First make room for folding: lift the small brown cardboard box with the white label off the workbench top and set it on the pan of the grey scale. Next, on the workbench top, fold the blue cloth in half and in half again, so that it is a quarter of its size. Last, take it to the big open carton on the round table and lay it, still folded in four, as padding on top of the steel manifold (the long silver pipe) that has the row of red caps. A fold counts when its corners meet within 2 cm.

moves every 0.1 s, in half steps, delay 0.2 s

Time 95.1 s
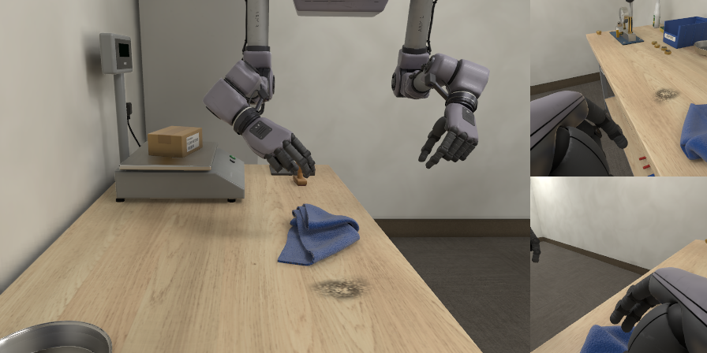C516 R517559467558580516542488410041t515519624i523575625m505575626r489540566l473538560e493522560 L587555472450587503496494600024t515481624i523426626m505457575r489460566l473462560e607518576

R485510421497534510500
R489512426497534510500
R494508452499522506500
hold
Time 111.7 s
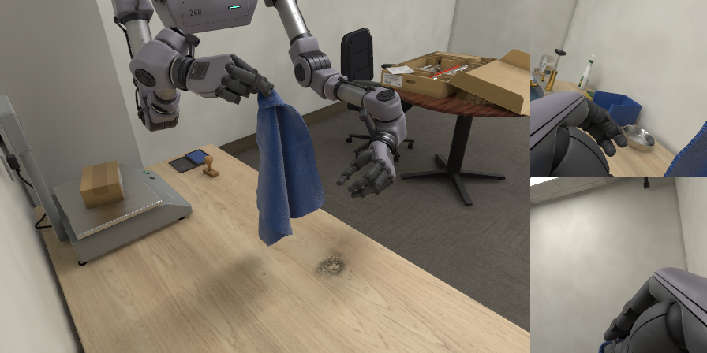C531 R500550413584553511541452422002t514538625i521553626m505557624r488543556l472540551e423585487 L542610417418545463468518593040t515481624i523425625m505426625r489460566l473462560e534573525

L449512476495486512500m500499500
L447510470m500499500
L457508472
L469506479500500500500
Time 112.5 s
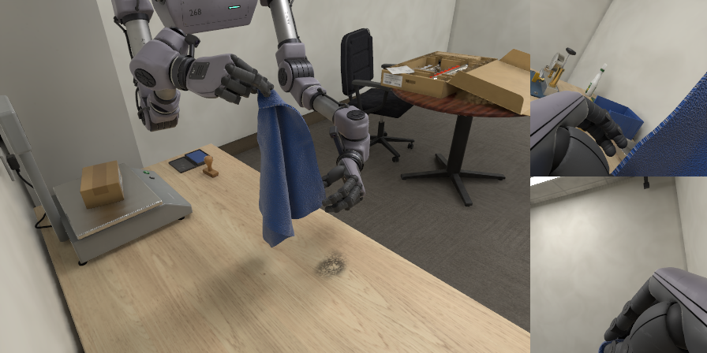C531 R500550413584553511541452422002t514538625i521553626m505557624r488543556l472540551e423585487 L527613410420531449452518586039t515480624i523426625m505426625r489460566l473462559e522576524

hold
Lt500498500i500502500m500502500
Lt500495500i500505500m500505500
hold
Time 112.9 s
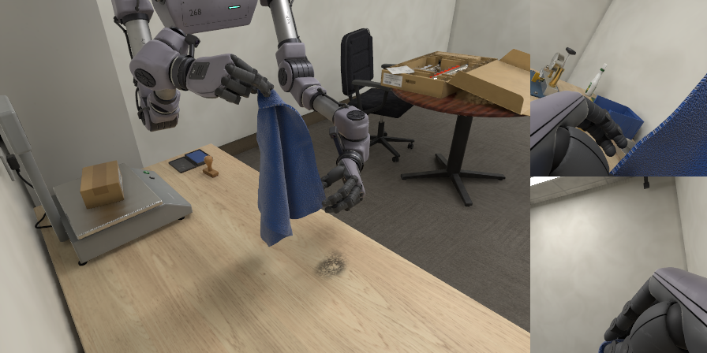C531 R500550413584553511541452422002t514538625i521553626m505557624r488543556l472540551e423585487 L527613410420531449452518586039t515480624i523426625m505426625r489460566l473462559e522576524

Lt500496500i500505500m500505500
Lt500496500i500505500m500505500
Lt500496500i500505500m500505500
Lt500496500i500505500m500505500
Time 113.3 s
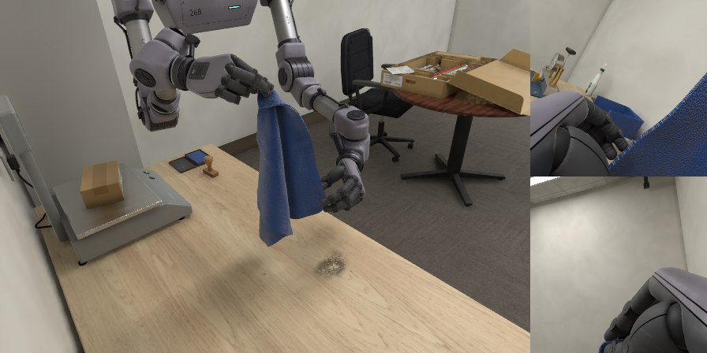C531 R500550413584553511541452422002t514538625i521553626m505557624r488543556l472540551e423585487 L527613410420531449452518586029t515475624i522431625m505431625r489460566l473462559e522576524

Lt500496500i500505500m500505500
Lt500496500i500505500m500505500
Lt500496500i499505500m500505500
Lt500496500i499505500m500505500
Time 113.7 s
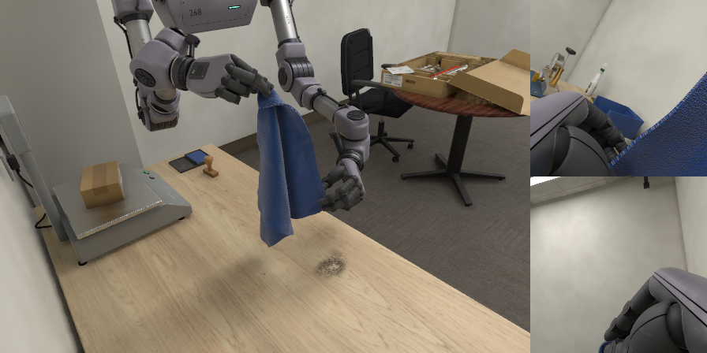C531 R500550413584553511541452422002t514538625i521553626m505557624r488543556l472540551e423585487 L527613410420531449452518586018t515471624i522438625m505437625r489460566l473462559e522576524

Lt500495500i499506500m500505500
Lt500495500i499506500m500505500
Lt500495500i499506500m500505500
Lt500495500i499506499m500505500
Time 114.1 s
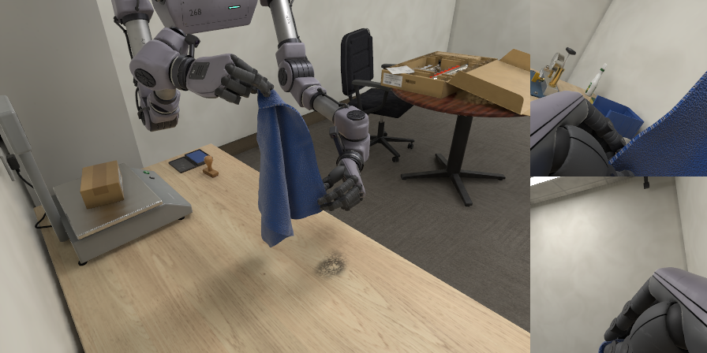C531 R500550413584553511541452422002t514538625i521553626m505557624r488543556l472540551e423585487 L527613410420531449452518586007t515466624i521444626m505443625r489460566l473462559e522576524

Lt500494500i499506499m500505500
Lt500493499m500506499
Lt500493498m500503498
Lt501486496i499509497m500506497r500500498l500500499
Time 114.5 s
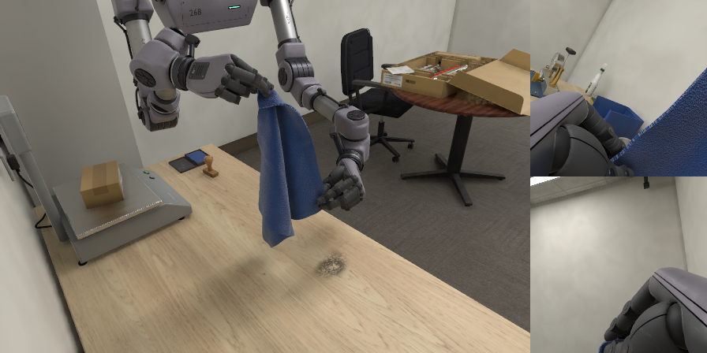C531 R500550413584553511541452422002t514538625i521553626m505557624r488543556l472540551e423585487 L527613410420531449452518586001t515463625i521447626m505448626r489460566l473462559e522576524

Lt502481493i499511496m500508495r500500497l500500497
Lt502480493i499512496r500500497
Lm500508496r500500497
Lr500500497l500500498
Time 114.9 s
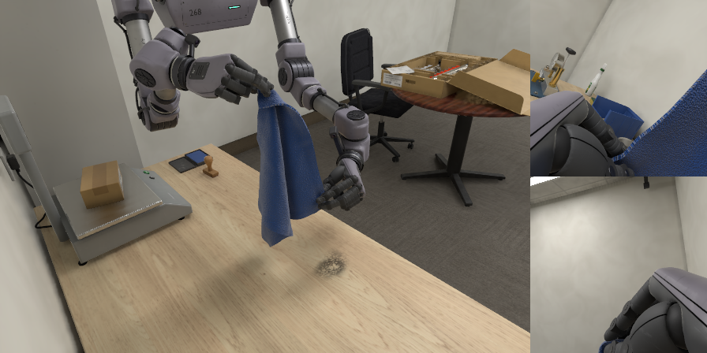C531 R500550413584553511541452422002t514538625i521553626m505557624r488543556l472540551e423585487 L527613410420531449452518586000t515463626i521448626m505450626r489460564l473462558e522576524

Ll500500498
Lr500499497l500500498
Ll500499498
R500508498498502502500 L511486512502498494500r500499497l500499498
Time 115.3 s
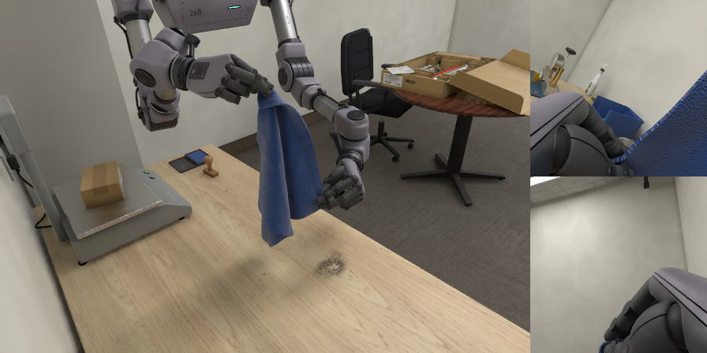C531 R500550413584553511541452422002t514538625i521553626m505557624r488543556l472540551e423585487 L527613410420531449452518586000t515463626i521449626m505450626r489460560l473462555e522576524

R500522496498504506500 L525466529501494484500l500499498
R500534496498504508500 L536452542501492476500r500499498l500499498
R500538496496504508500 L538446546501490474500
R500538496496506508500 L540444544501490474500r500499499l500499499
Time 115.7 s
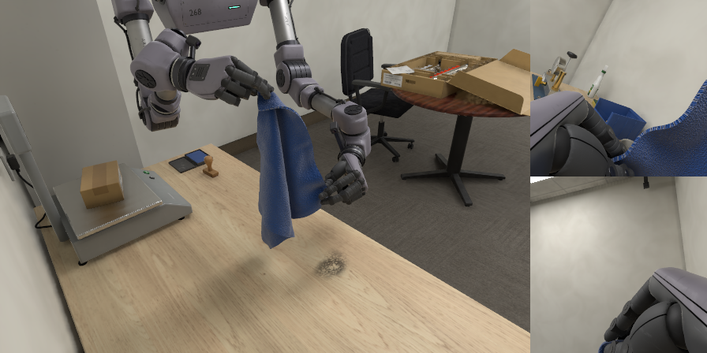C531 R500552412583555510540452422002t514538625i521553626m505557624r488543556l472540551e424585488 L529610412422536448452519585000t515463626i521449626m505450626r488459557l473461552e520578528

R500536496496506508500 L538446544503490476500r500499499
R500536496496506508500 L538446542503492476500
R498536494496504510500 L536446542501492474500
R500536496496504510500 L538446544501492472500
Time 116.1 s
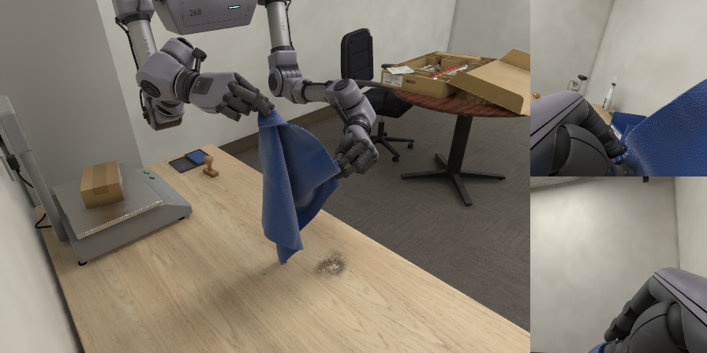C531 R500560411580560506540453422002t514538625i521553626m505557624r488543556l472540551e425586492 L538600422434550443450527582000t515463626i521449626m505451626r488458556l472460551e514583537

R500534496496506508500 L540448544501490474500
R500536496496506508500 L540446544503490474500
R500538496496506508500 L538448544503492474500
R500536496496504508500 L536448542503492474500
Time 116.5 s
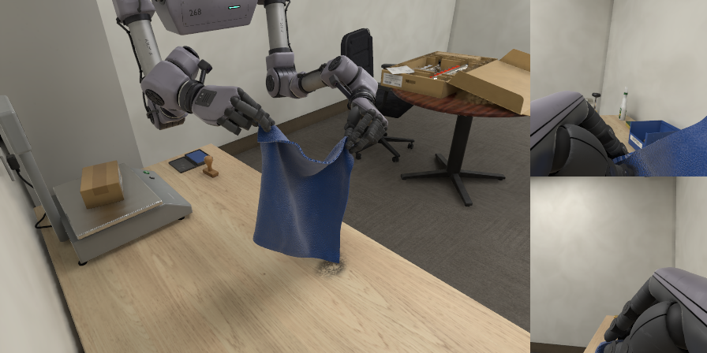C531 R499567410576565501541453421002t514538625i521553626m505557624r488543556l472540551e427586495 L546589430448561440451536579000t515463626i521449626m505451626r488457555l472460551e512585542

R500536496496504508500 L538448542501492474500
R500526496496504508500 L527462531501494482500
R500512498 L515482515
hold
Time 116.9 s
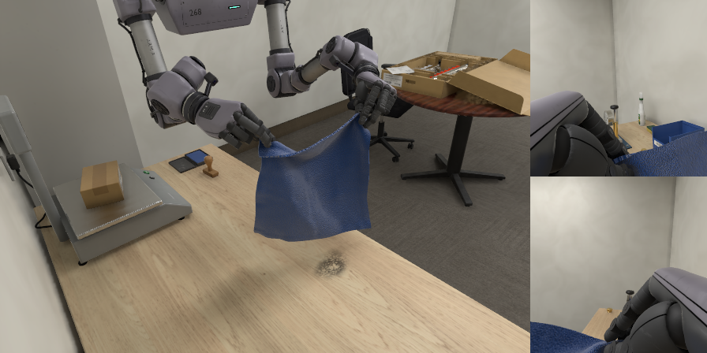C531 R499575409573569497541454421002t514538625i521552626m505557624r488543556l472540551e428587499 L555579439465571438453544577000t515463626i521449626m505451626r488457555l472460551e513586546

hold
hold
hold
hold
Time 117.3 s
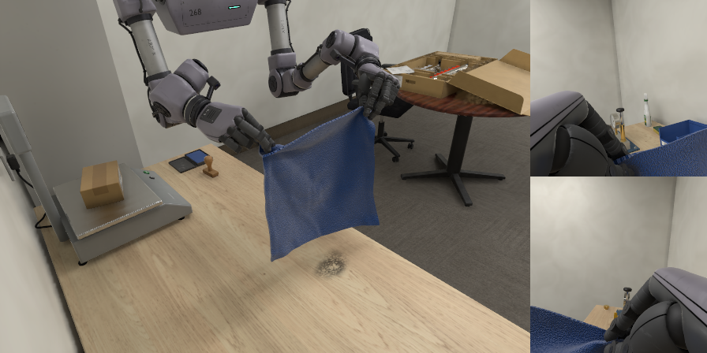C531 R499577409571570496541454421002t514538625i521552626m505557624r488543556l472540551e429587499 L557577441468572438454545576000t515463626i521449626m505451626r488457555l472460551e514587547

hold
hold
hold
hold
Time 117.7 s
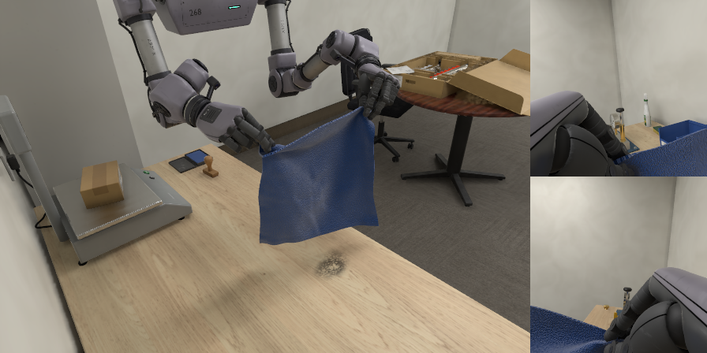C531 R499577409571570496541454421002t514538625i521552626m505557624r488543556l472540551e429587499 L557577441468572438454545576000t515463626i521449626m505451626r488457555l472460551e514587547

hold
hold
hold
hold
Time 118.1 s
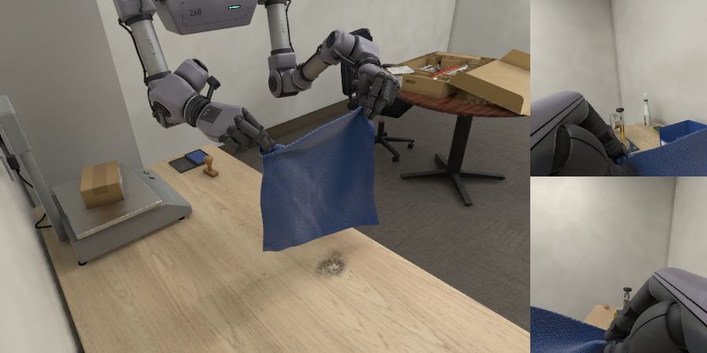C531 R499577409571570496541454421002t514538625i521552626m505557624r488543556l472540551e429587499 L557577441468572438454545576000t515463626i521449626m505451626r488457555l472460551e514587547

hold
hold
hold
hold
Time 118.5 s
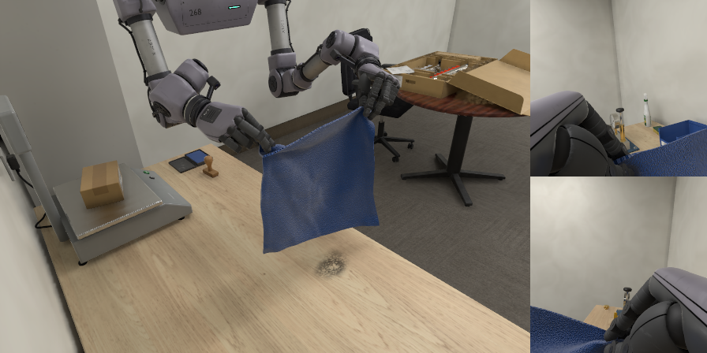C531 R499577409571570496541454421002t514538625i521552626m505557624r488543556l472540551e429587499 L557577441468572438454545576000t515463626i521449626m505451626r488457555l472460551e514587547

hold
hold
hold
hold
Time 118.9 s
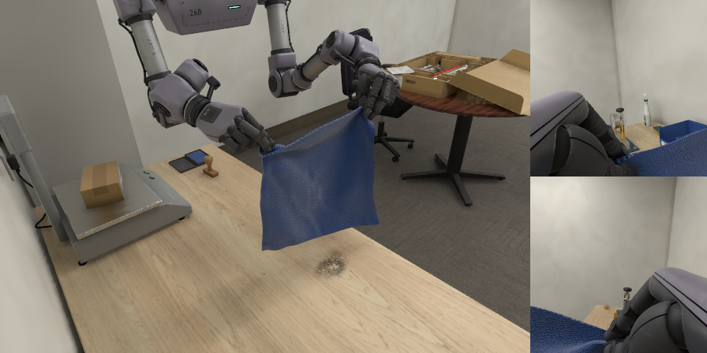C531 R499577409571570496541454421002t514538625i521552626m505557624r488543556l472540551e429587499 L557577441468572438454545576000t515463626i521449626m505451626r488457555l472460551e514587547

hold
hold
hold
hold
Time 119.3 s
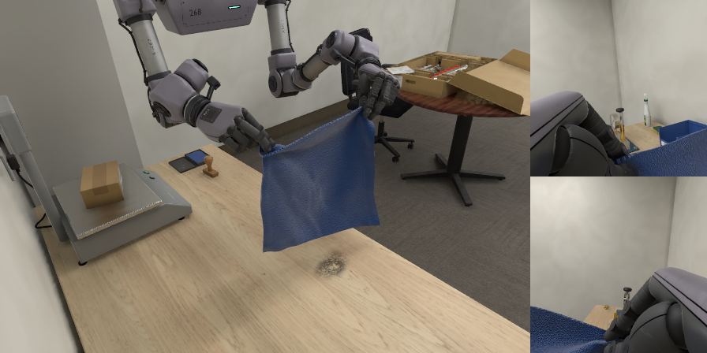C531 R499577409571570496541454421002t514538625i521552626m505557624r488543556l472540551e429587499 L557577441468572438454545576000t515463626i521449626m505451626r488457555l472460551e514587547

hold
hold
hold
hold
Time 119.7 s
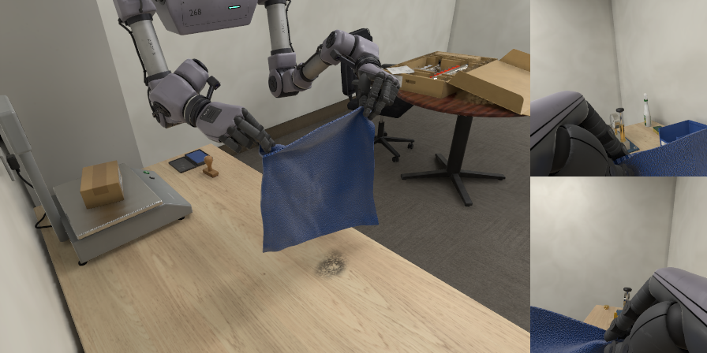C531 R499577409571570496541454421002t514538625i521552626m505557624r488543556l472540551e429587499 L557577441468572438454545576000t515463626i521449626m505451626r488457555l472460551e514587547

hold
hold
hold
hold
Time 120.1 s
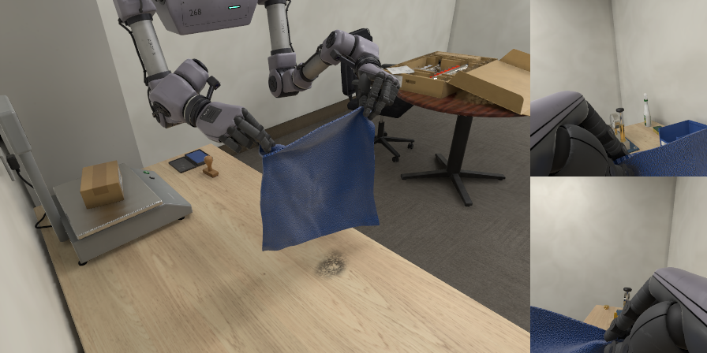C531 R499577409571570496541454421002t514538625i521552626m505557624r488543556l472540551e429587499 L557577441468572438454545576000t515463626i521449626m505451626r488457555l472460551e514587547

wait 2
B500503497
B501508491
B502515483
B503522475
